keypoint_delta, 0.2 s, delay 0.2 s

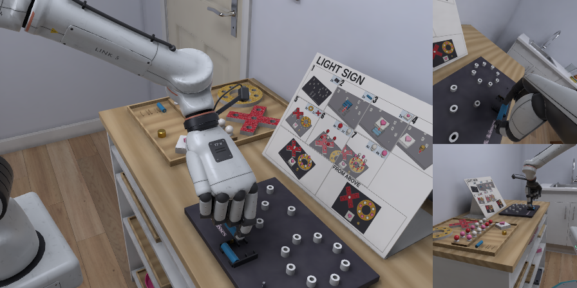R 29 568 598, -1 100 1, 47 1 -88, 26, tips 21 34 177, 21 100 178, 9 63 91, -14 60 82, -31 59 74. Base. Camera 639, 0 54 84, 100 0 0

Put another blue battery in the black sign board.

R515510465510500484496499511t501505499i501495499m500500501r500499500l501500500 B500500500
